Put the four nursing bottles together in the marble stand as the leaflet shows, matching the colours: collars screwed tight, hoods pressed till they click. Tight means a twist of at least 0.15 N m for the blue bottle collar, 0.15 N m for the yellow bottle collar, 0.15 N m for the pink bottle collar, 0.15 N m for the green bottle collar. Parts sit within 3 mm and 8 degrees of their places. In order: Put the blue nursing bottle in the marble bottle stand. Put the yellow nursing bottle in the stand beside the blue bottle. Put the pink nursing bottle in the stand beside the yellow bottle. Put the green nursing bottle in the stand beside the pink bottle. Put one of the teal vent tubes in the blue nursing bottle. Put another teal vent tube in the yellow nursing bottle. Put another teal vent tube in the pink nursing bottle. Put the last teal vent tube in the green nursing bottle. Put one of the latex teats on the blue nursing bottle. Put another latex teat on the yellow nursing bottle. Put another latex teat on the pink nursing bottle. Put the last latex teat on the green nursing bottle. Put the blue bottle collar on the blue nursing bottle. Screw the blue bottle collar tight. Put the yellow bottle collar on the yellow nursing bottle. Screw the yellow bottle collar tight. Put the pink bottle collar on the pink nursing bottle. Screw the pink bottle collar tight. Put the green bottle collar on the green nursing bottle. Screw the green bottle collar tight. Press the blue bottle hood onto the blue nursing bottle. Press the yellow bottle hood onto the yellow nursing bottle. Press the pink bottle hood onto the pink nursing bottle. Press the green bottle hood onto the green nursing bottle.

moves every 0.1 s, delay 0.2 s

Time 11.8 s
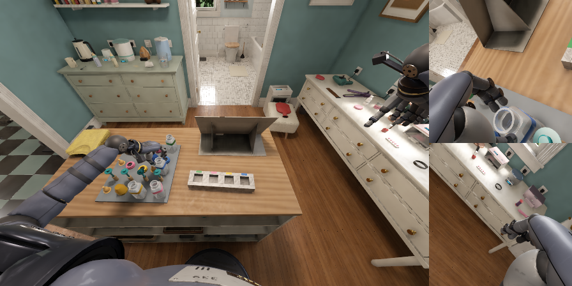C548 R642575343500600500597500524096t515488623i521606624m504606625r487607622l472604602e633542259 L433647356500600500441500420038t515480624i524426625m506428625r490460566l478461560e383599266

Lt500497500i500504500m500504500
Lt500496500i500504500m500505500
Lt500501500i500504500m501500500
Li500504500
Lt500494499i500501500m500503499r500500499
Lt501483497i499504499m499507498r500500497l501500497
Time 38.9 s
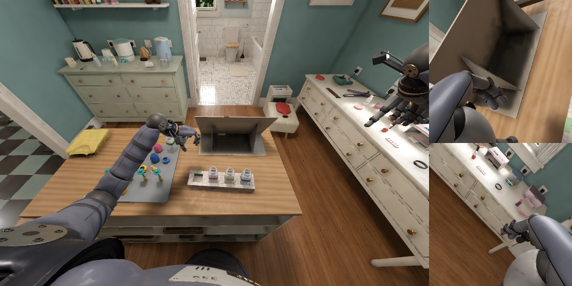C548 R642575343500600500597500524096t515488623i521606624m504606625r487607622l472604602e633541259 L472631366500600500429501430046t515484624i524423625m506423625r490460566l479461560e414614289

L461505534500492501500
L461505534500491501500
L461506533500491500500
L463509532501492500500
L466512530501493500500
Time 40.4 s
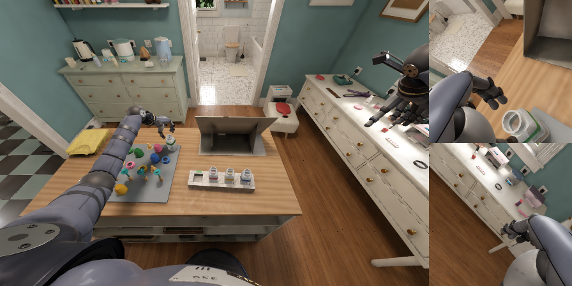C548 R642575343500600500597500523096t515488623i521606624m504606625r487607622l472604602e633541259 L437641396500600500449500414046t515484624i524423625m506423625r490460566l479461560e412605299

L500512500501500500500
L500506500
hold
hold
L500500500
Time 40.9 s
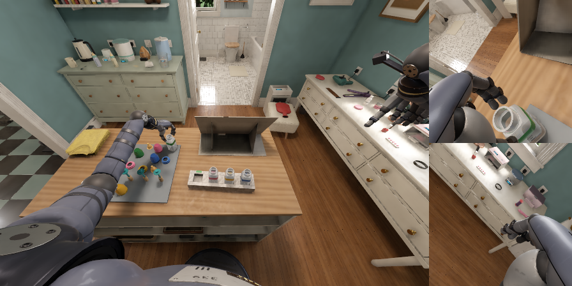C548 R642575343500600500597500524096t515488623i521606624m504606625r487607622l472604602e633541259 L437647396500600500449501414046t515484624i524423625m506423625r490460566l479461560e413606298

Lt500496500i500504500m500504500
Lt500495500i500505500m500505500
Lt500495500
Lt500496500i500505500m500505500
Lt500496500i500505500m500505500
Lt500496500i500505500
Lt500496500i500505500m500505500
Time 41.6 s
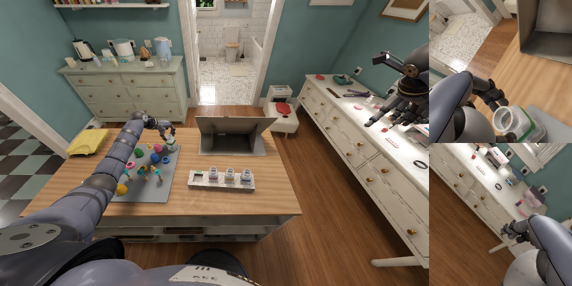C548 R642575343500600500597500524096t515488623i521606624m504606625r487607622l472604602e633541259 L437647396500600501449501414035t515479624i524429625m506429625r490460566l479461560e413607298

Lt500501500i499500500m500505500
Lt500501500
Lt500493499i499504499m500501499
Lt501482496i499508498m500504498r500499498l500500498
Lr500500497l501500497
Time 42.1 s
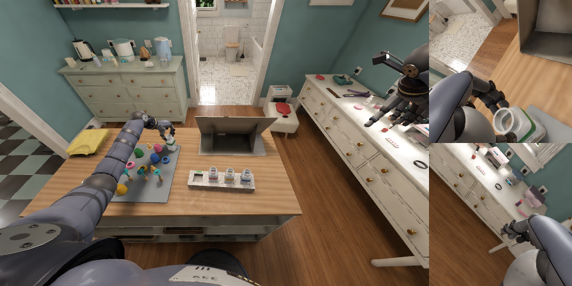C548 R642575343500600500597500524096t515488623i521606624m504606625r487607622l472604602e633541259 L437647396500600501449501414031t515479625i523432625m506434625r490460566l479461560e413607299

Lt502483496i499509498m500506498
L500498500t502482495m499507497r500500497l501499497
L501489499i499510497r500500497
L504479496500499500500t502482495m500508497l500500498
L512476485500497500500t502482495i499511497m500508497r500500497l500500498
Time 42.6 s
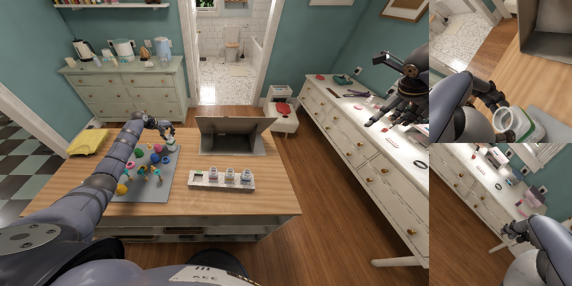C548 R642575343500600500597500523096t515488623i521606624m504606625r487607622l472604602e633541259 L437647396500600500449500414027t515475624i524432625m506433625r490460562l479461556e413607298

L521479473500496500500t502481495l500500498
L528483464500496500500t502480494i498512497m500509497r500499497l500499498
L533487460500495500500t503477493m500510496l500499498e499516479
L535491458499495500500i498513496e503517479
L535494458499495500500r499499498
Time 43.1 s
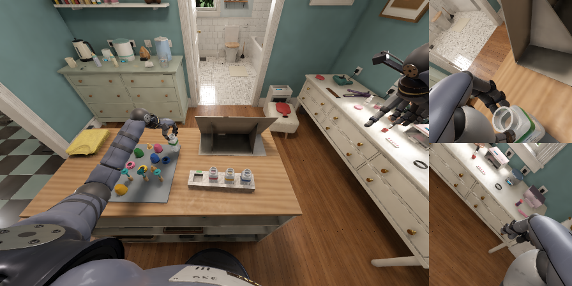C548 R642575343500600499597500524096t515488623i521606624m504606625r487607622l472604602e633541259 L447636384500600501455501411027t515475624i524433625m506434625r491460558l479460553e410609292

L535495459499495500500l500499499
L535496458499495500500
L535497458499496500500
L535498458500496500500r500498499
L534502459500495500500
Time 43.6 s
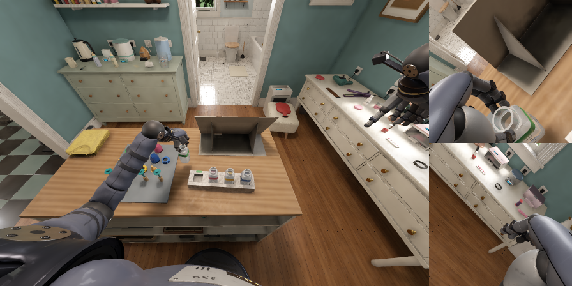C548 R642576343500600499597500523096t515488623i521606624m504606625r487607622l472604602e633541259 L466633362500600501464501407027t515475624i525433625m506434625r490459556l478459551e412618282

L531506461499495500500
L523511471499497500500
L514514483499498500500
L506511493
hold
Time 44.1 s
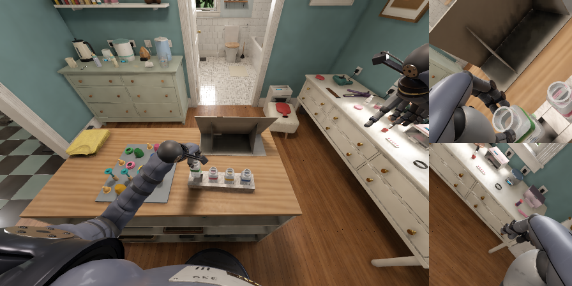C548 R642576343500600500597500523096t515488623i521606624m504606625r487607622l472604602e633541259 L481636343500600501471501404027t515475624i525433625m506434625r490457556l478459551e420625274

hold
hold
L499503500500499499500
L499507499500498498500
L499509499
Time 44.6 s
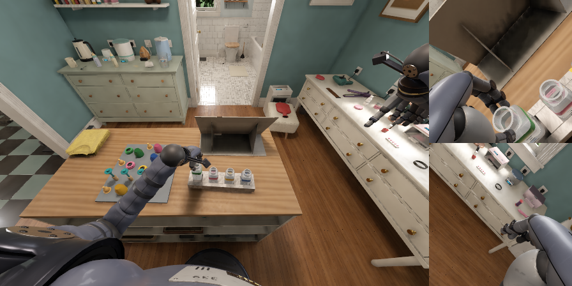C548 R642576343500600500597500524096t515488623i521606624m504606625r487607622l472604602e633541259 L482638342500600500472500404027t515475624i525433625m506434625r490457556l478459551e421626272

L499509500
L499511500500499500500
L500512500
L500513499
L500513499
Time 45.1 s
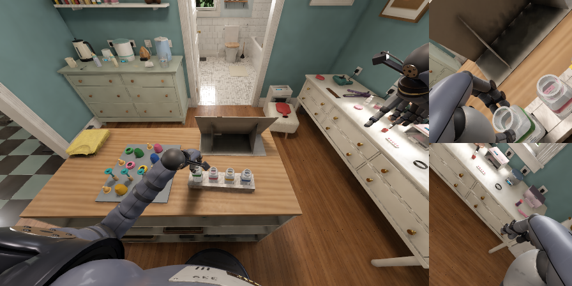C548 R642575343500600500597500523096t515488623i521606624m504606625r487607622l472604602e633541259 L482643342502600500474500403027t515475624i525433625m506434625r490457556l478459551e420627269

L500508500
hold
L500500500
hold
Lt503482495i498510497m500507498
Lt501494499i499504499m500502499
Lt500501500i500499500m500499500
